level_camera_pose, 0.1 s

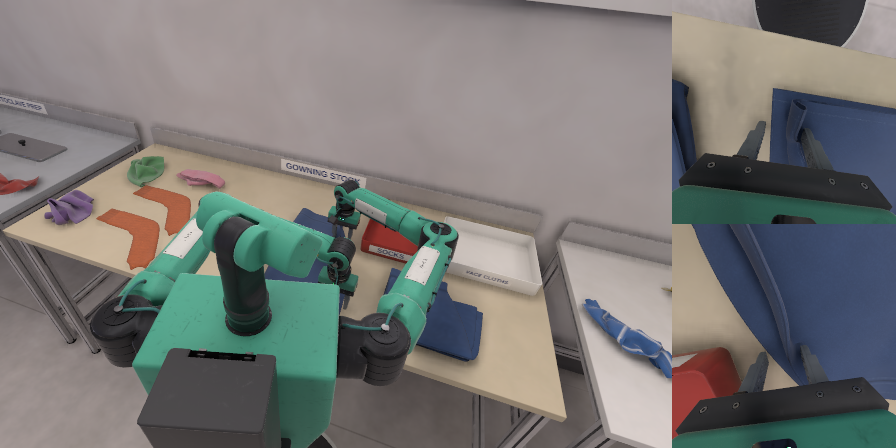R 83 877 1026, -1 100 1, -95 -1 32, 48. L 61 879 716, 0 100 1, -95 0 31, 53. Base. Camera 901, 4 62 78, 100 -7 0
R521719506499600501405499532048 L515720429500600501405500531053 B500500500

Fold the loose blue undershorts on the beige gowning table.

R524719505499600500405499532046 L519720428500600500405500532050
